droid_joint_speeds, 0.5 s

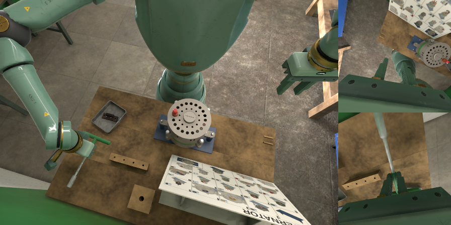R joints 94 54 -119 86 -108 70 -147, 485 -376 863, -1 0 -100, -35 -94 0, 13. L joints 130 59 -108 125 145 -109 98, 371 249 1133, 0 1 -100, 0 -100 -1, 36. Torso joints 359. Base. Camera 641 -73 1574, -41 0 -91, -1 100 0

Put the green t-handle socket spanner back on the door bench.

[-0.44, -0.23, 0.12, -0.82, 0.36, -0.25, -0.68, 1.00, 0.00, 0.00, 0.00, 0.00, 0.00, 0.00, 0.00, 0.67, 0.000, 0.000, 0.000, 0.000]
